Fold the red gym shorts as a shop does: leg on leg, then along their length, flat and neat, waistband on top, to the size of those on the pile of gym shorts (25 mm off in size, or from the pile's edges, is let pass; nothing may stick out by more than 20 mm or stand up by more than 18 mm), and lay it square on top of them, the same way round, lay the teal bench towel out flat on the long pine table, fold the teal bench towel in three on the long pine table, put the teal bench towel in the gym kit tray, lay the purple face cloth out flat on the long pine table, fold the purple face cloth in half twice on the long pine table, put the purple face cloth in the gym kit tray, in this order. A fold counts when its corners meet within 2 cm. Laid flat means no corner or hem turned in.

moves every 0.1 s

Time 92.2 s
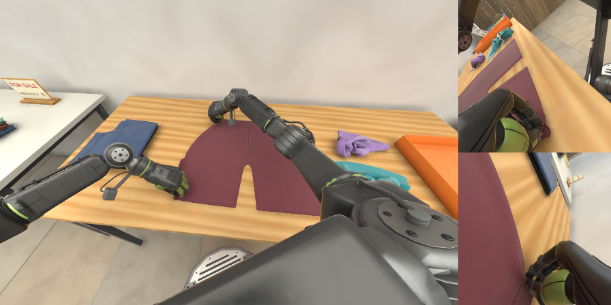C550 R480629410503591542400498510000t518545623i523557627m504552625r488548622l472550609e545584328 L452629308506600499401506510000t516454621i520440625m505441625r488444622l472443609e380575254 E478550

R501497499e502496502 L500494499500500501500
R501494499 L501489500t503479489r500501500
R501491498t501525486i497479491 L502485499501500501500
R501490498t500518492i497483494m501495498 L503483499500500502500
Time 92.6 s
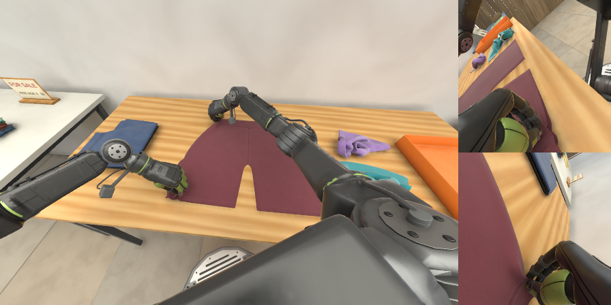C551 R480627409503591542400499510000t516545623i518558627m504552625r488548622l472550609e547582328 L452625307505600499401505510000t515452620i520440625m505443624r488445622l472443609e380573254 E478550

R501489498t500511496i499487496m500497499 L503482499500500502500
R501488499 L503481499i500518493l500501500
R501488499500500501500i500486495m500496498r500499500l501499500 L503481499500500501500
R501489498 L504482499500500502500m500506498e500487505
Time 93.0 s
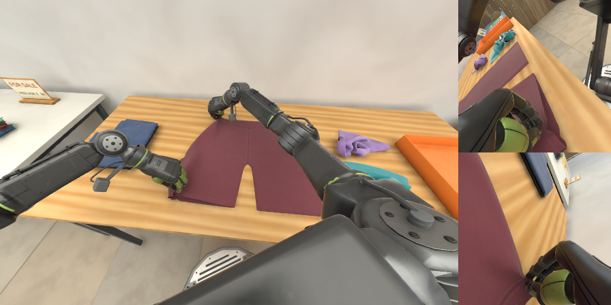C550 R481623409502591542401498510000t518544623i521558627m504552625r488547622l472549609e548581328 L453617308503600499401503510000t516452620i522442625m505443624r488445622l472444609e380570256 E478550

R502490498500500501500t499513495 L505483498500500502500
R502490499 L505483498r500501500
R502490499500500501500 L505484498500500501500t503480489m500507497
R502491498 L505486499501500502500
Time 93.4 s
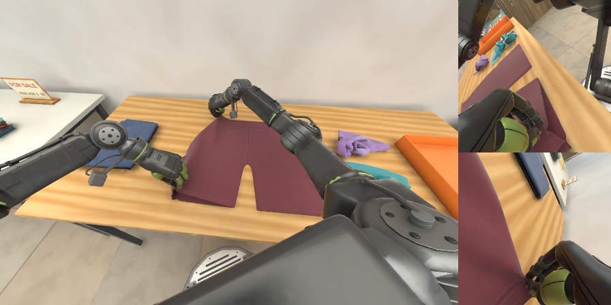C550 R481619409501591542401497510000t518544624i521558627m504552625r488547622l473549609e549580329 L455611307500600499400500510000t516451620i522442625m504443624r488446622l472444609e380565258 E478550

R502493498 L504489499
R502495499 L503493499
hold
hold
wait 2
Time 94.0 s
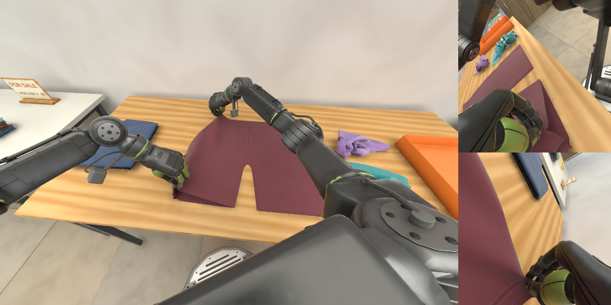C551 R482618409501591542401497510000t518544624i521558627m504552625r488547622l473549609e550580329 L456608307499600500400499510000t516451620i522442625m504443624r488446622l472444609e381564259 E478550

hold
L495508499500500499500
L490516500
L489520500499500498500
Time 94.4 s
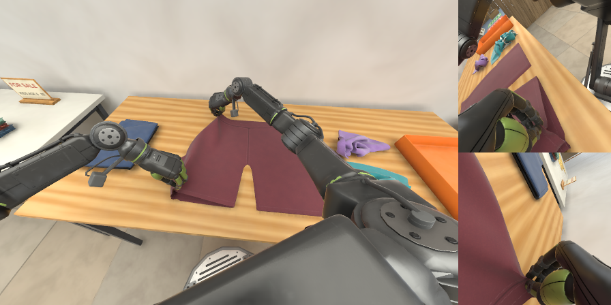C550 R482618409501591542401497510000t518544624i521558627m504552625r488547622l473549609e550580329 L453613307500600500400500510000t516451620i522442625m504443624r488446622l472444609e380566257 E478550

L491519500
L494518499500500498500
L496517499
R500499499501500501500 L497517499
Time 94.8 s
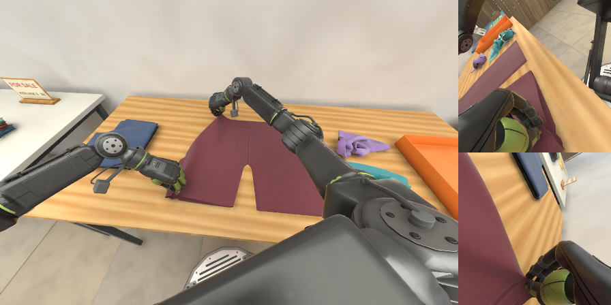C550 R482618409501591542401497510000t518544624i521558627m504552625r488547622l473549609e550580329 L451621308503600499401503510000t516451620i522442625m504443624r488446622l472444609e380571255 E478550

L498516499e501505499
R501499499500500500500 L498513499e501503500
L498510499
R500499498 L498506499t502488494i498513495m500505498r500499500l500499500
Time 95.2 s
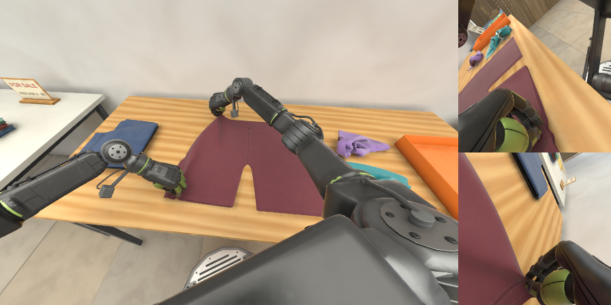C551 R482618409501591542401496510000t518544624i521558627m504552625r488547622l473549609e550580329 L450627308503600499401503510000t516451620i522442625m504443624r488446622l472444609e380573254 E478550

L498502499t500505501i498502499m500498500r500493500l500493500
L498500499t500517504i499496500m500494501r500490500l500494500
L498499499t500519504i499495500m500493501l500492500
L497499500t500524503i500489500m500490501r500491500l500492500
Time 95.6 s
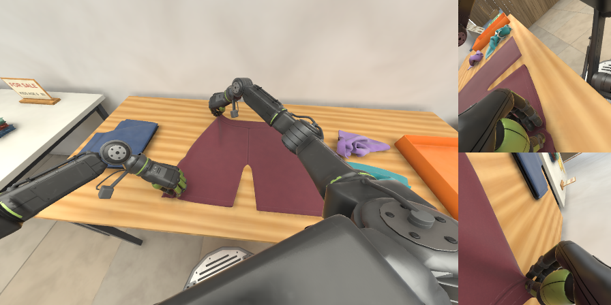C550 R482618409501591542401496510000t518544624i521558627m504552625r488547622l473549609e550580329 L449627308503600499401503510014t515467624i521438625m504437625r488437622l472436609e380573254 E478550

L496499500t500511502i500494501m500495501r500495500
L495498500t500509500i500491500m500491500r500491500l501491500
R500498499 L493497500t500503500i500495500m500495500r500494500
L492496500t500507500i500492500m500491500r500491500l500490500
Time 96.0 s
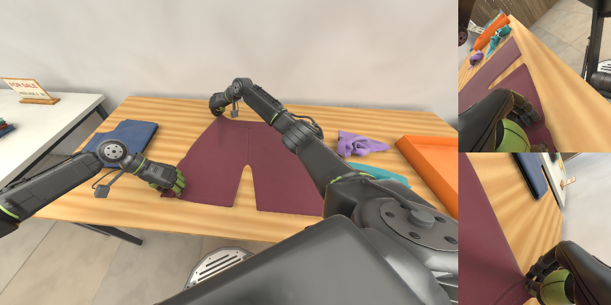C550 R482618409501591542401496510000t518544624i521558627m504552625r488547622l473549609e550580329 L447627308503600499401503510034t515478624i521428625m504429625r488428622l473427610e379573253 E478550

L491495500
L492494500
L492493499
L493492499i500499500
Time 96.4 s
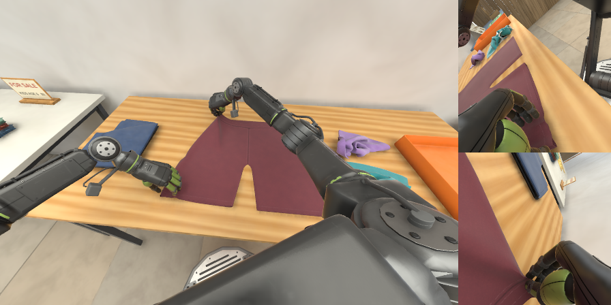C550 R482618409501591542401496510000t518544624i521558627m504552625r488547622l473549609e550580329 L443625308503600499401503510044t515483625i521424625m504423626r488423622l472421610e378572251 E478550

L494491500
L496493500
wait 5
L501499499
hold
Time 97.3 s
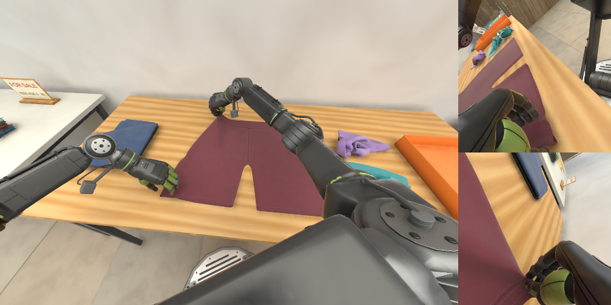C550 R482618409501591542401496510000t518544624i521558627m504552625r488547622l473549609e550580329 L442623309503600499401503510045t515483625i521423625m504423626r488423622l472421610e377571251 E478550

L501499499
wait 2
L500501501
L500503504t500499500i500501500m500501500l500501500
L500505505
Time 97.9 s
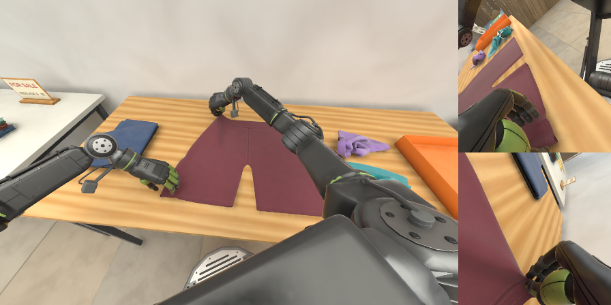C550 R482618409501591542401496510000t518544624i521558627m504552625r488547622l473549609e550580329 L442623310503600499401503510045t515483625i521423625m504423626r488423622l472421610e378571252 E478550

L500506505r500501500
L500507504
L500507503500500501500
L500507501
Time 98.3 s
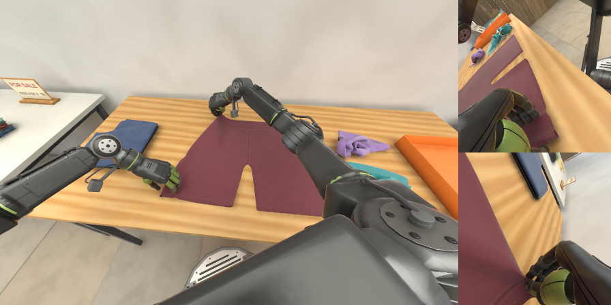C550 R482618409501591542401496510000t518544624i521558627m504552625r488547622l473549609e550580329 L442627312502600499401503510043t515482625i521424625m504424625r488424622l472422610e379573253 E478550

L500507499
L500507499
L500506499
L500503499
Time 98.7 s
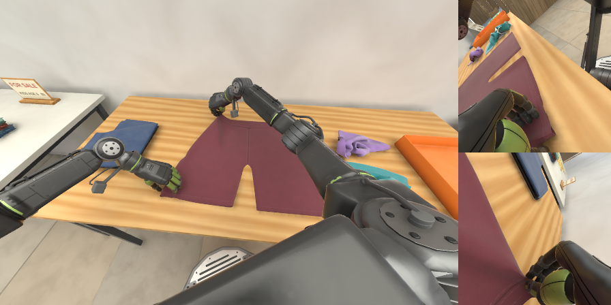C550 R482618409501591542401496510000t518544624i521558627m504552625r488547622l473549609e550580329 L442629312502600499401502510043t515482625i521425625m504425625r488424622l472422610e380574253 E478550

L500503499
hold
hold
L501503499t500497499i500502500m500502500r500502500l501502500
L502503499500500500500t500494499m500501500r500506500l501506500
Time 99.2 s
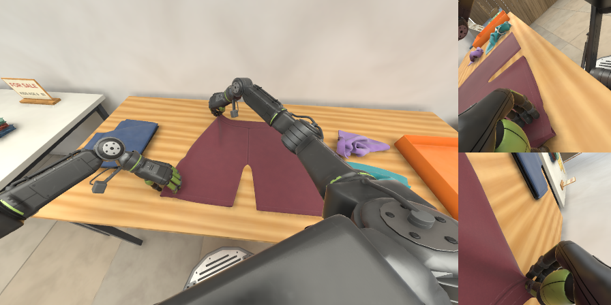C550 R482618409501591542401496510000t518544624i521558627m504552625r488547622l473549609e550580329 L442630312502600499401503510041t515482624i521425625m504426625r488425622l472423610e380574254 E478550

L503503499500500499500t501484497i500507499m500503499
Lt501480496i500509499m500504499l500505500
L502502498t502473492i499514497m500507498r500503500
L502502498500500500500t503475491i499516496m500509498r500504500l500504500
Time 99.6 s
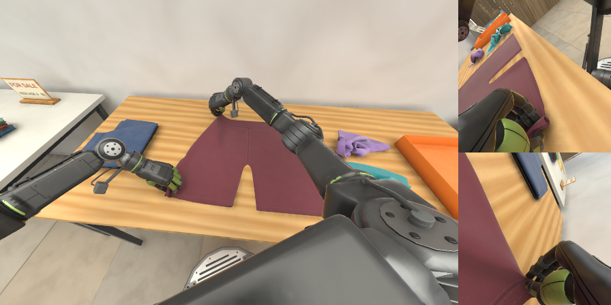C550 R482618409501591542401496510000t518544624i521558627m504552625r488547622l473549609e550580329 L443630312504600499401504510009t516458619i521435624m504432623r488431622l473429610e380575254 E478550

L502502499500500499500t502483493i499514496m500509498r500505500l500505500
L502501499t501492498i500510498m500506500r500505500l500506500
L502501498t501495499m500504500r500505500l500505500
L503501498500500499500i500509498m500504500r500504500l500504500
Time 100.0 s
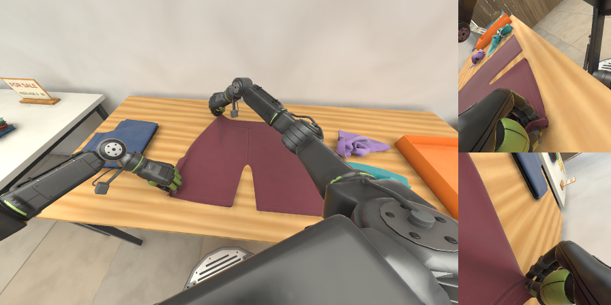C550 R482618409501591542401496510000t518544624i521558627m504552625r488547622l473549609e550580329 L444630312505600499401505510001t517454618i521439624m504438623r488437622l473435610e380575254 E478550

Li500509498m500504500r500504500l500504500e500499501
L503501499t500493498i500510498m500504500r500503500
L503501498500500500500t500492497i500510497m500504499r500503500l500503500
L503502498500500499500t501487495i499512496m500506499r500503500
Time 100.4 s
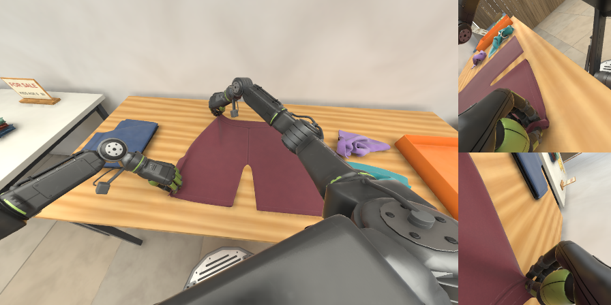C550 R482618409501591542401496510000t518544624i521558627m504552625r488547622l473549609e550580329 L445630312507600499401507510000t517455619i521440624m504439624r488441622l472439610e380575254 E478550

L503502498t501486494i499513495m500506498l500502500
L503502498t501484493i499514495m500506498
L503502498500500499500t502483492i500516495m500507498r500502500l500502500
L503502498t502482491i500516494
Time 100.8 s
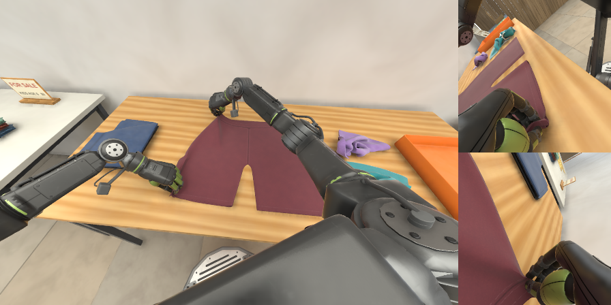C550 R482618409501591542401496510000t518544624i521558627m504552625r488547622l473549609e550580329 L446629312508600499401509510000t517454620i521440625m504441624r488443622l472441610e381575254 E478550

Ll500502500
L501502498500500500500t501481491i499517493m501508497r500502500
hold
Ll500501500
Lt501480490i498518493l500501500
hold
Lm500508497r500501499
L501503498500500500500l500501500
hold
Li499519493m501508497
L500502499
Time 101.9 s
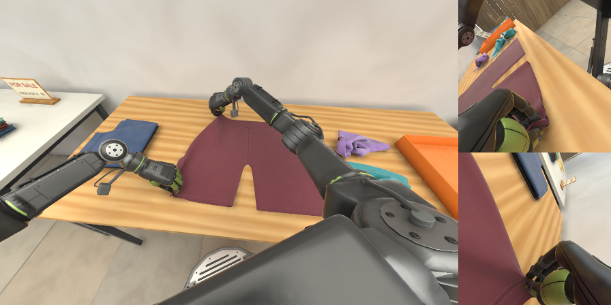C550 R482618409501591542401496510000t518544624i521558627m504552625r488547622l473549609e550580329 L447629312509600499401509510000t518454620i522439626m504442625r488446621l472444610e381576254 E478550

L501498498
L501494498500500501500i498519492m500509496r500501500
L502489498500500502500t501479489i497520492l500501500
L502484498
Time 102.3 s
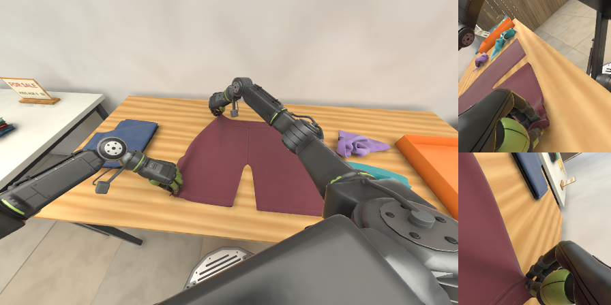C551 R482618409501591542401496510000t518544624i521558627m504552625r488547622l473549609e550580329 L447626311508600499401508510000t518454620i520439626m503443625r488446621l472445610e380574254 E478550

L503482498500500502500r500501500
L503482498500500502500
L504482499501500502500
L504482498
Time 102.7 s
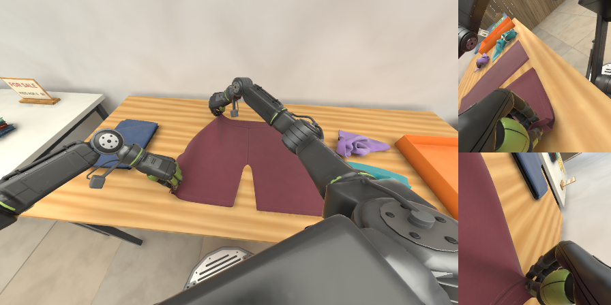C551 R482618409501591542401496510000t518544624i521558627m504552625r488547622l473549609e550580329 L448619311505600500401505510000t517453620i519439626m503443624r488447622l472445610e380571255 E478550

L504482498500500501500e500489504
L504482498500500502500
L505483498
L505485498500500501500
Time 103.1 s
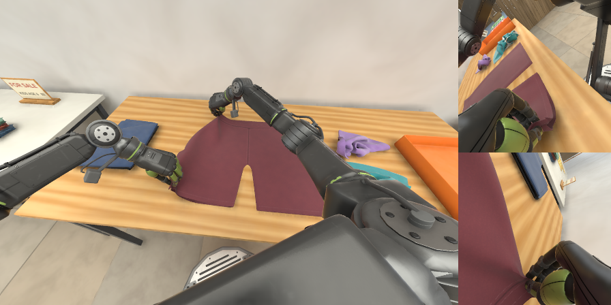C551 R482618409501591542401496510000t518544624i521558627m504552625r488547622l473549609e550580329 L450612310503600500401503510000t517453620i519439626m503443624r488447622l472445610e380567256 E478550

L504486498500500501500
L503488498
L502493498
hold
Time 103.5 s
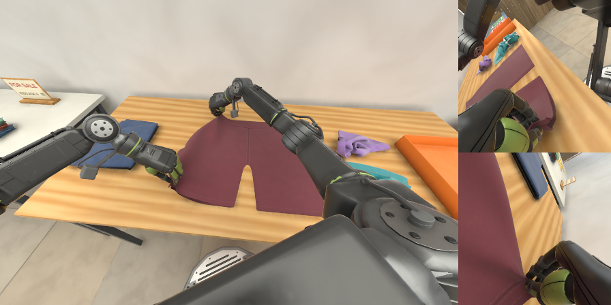C551 R482618409501591542401496510000t518544624i521558627m504552625r488547622l473549609e550580329 L451609310502600499401502510000t517453620i519439626m503443624r488447622l472445610e380565257 E478550

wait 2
Lr500501500
R501497499 L502495499500500501500
R502494499 L504487498
R503491498500500501500 L508480497501500502500
R504490498 L511477497501500502500
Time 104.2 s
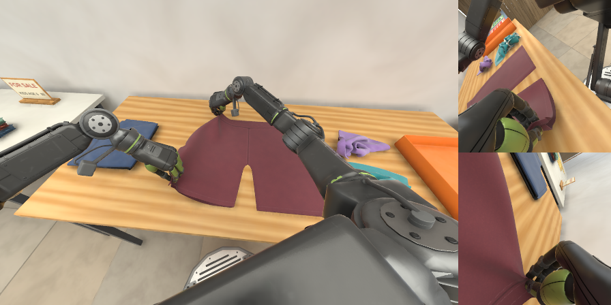C551 R483616409500591542401496510000t518544624i521558627m504552625r488547622l473549609e551580329 L453604309500600500401500510000t517453620i519439626m503443624r488447622l472445610e381563258 E478550

R504490498500500501500 L513475497500500503500e505482510
R504489498 L513473497500499503500
R505488498500500501500 L515472496
R506487498501500502500 L517472495501500502500
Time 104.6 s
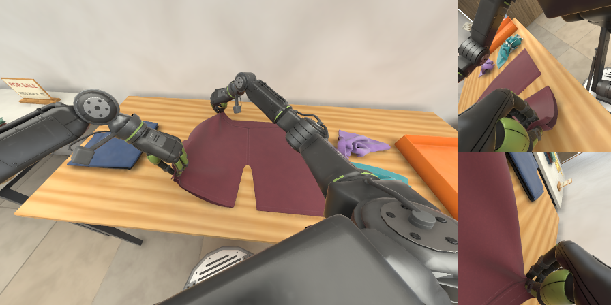C551 R484612408499591542401495510000t518544624i521558627m504552625r488547622l473549609e554579329 L458593309497600500401497509000t517453620i519439626m503443624r488447622l472445610e383555262 E478550

R506487498 L519473495500500503500
R507488498500500501500 L521473496500500503500
R507488499500500502500 L522475496501500503500
R506488498 L523476495501500503500
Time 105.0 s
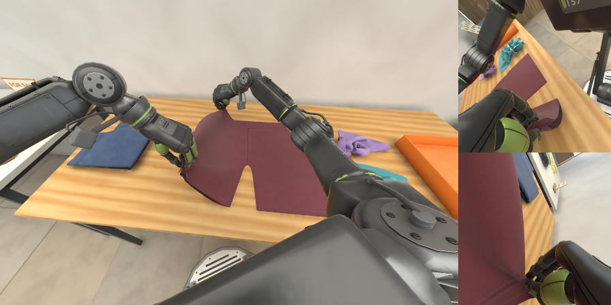C551 R487607408497590543401492510000t518544624i521558627m504552625r488547622l473549609e557578329 L467582307492600501401492510000t517453620i519439626m503443625r488447622l472445610e388548268 E478550

R506488498500500501500 L524478495500500503500
R507488498 L524479496500500502500e518480513
R507490498500500501500 L523480496501500502500
R506490498 L523482495501500502500
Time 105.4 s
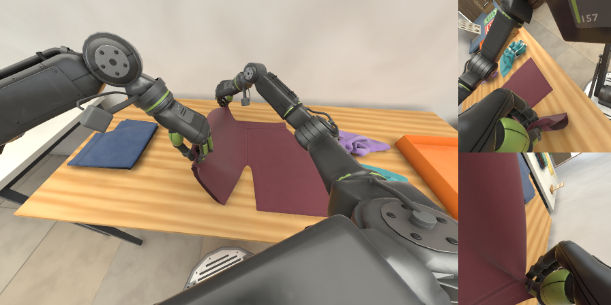C551 R490603408495590542401490510000t518544624i521558627m504552625r488547622l473549609e559577328 L477574306488599501401488510000t517453620i519439626m503443625r488447622l472445610e396540274 E478550

R505491498500500501500 L521485495500500502500
R505492498 L518488496
R503495498 L513491497501500501500
L506495497
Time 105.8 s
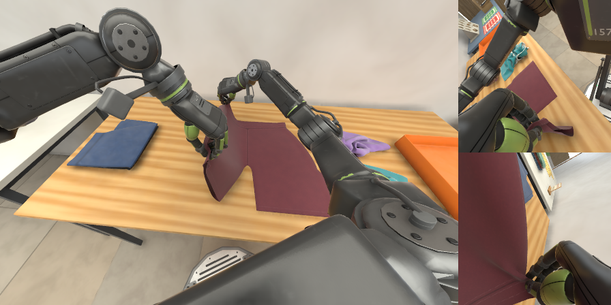C551 R492601408495590542401489510000t518544624i521558627m504552625r488547622l473549609e561576328 L485569305485599501402485510000t517453620i519439626m503443625r488447622l472445610e402535278 E478550

hold
hold
hold
hold
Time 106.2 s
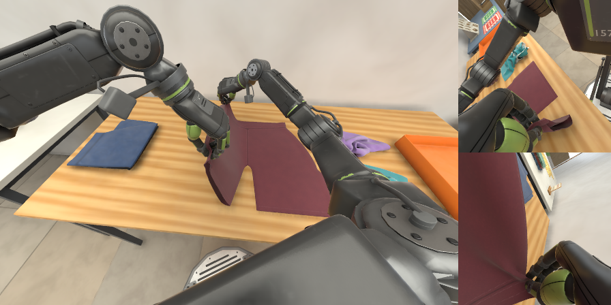C551 R492600408495590542401489510000t518544624i521558627m504552625r488547622l473549609e561576328 L485569305485599501402485510000t517453620i519439626m503443625r488447622l472445610e403535278 E478550

hold
B499499500
B496492500
B490480500
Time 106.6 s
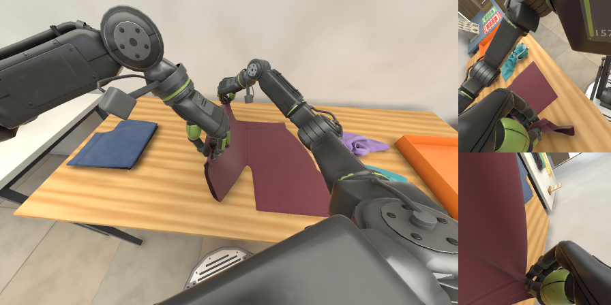C551 R492601408495590542401490510000t518544624i521558627m504552625r488547622l473549609e562576328 L485569304486599501402486510000t517453620i519439626m503443625r488447622l472445610e404535278 E478550

R503498499501500501500 B483468500
R507498499 B477458500
B474450500
B472445500
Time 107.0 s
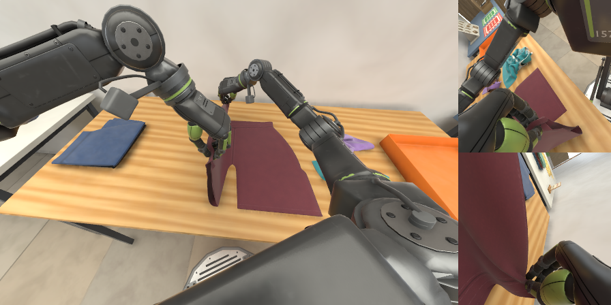C551 R493600408494590543401489510000t518544624i521558627m504552625r488547622l473549609e563577328 L486569304485599502402485510000t517453620i519439626m503443625r488447622l472445610e404534278 E478550

B471445500
B473448501
B476453501
B479460500
